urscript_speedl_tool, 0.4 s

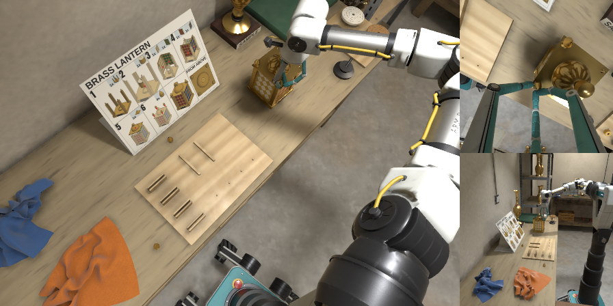R 249 865 604, 0 100 0, 68 0 74, 13, tips 0 -14 199, -7 10 195, -12 5 199. Base. Camera 1808, 8 93 37, 100 -9 0

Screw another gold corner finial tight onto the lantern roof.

speedl(in_tool([-0.001, 0.001, -0.001, 0.00, 0.00, 0.00]), a=5)
rq_move(207)
set_thumb([0.000, -0.021, 0.002])
set_index([0.039, 0.013, 0.001])
set_middle([-0.013, 0.010, 0.000])
set_base([0.000, 0.000, 0.000])
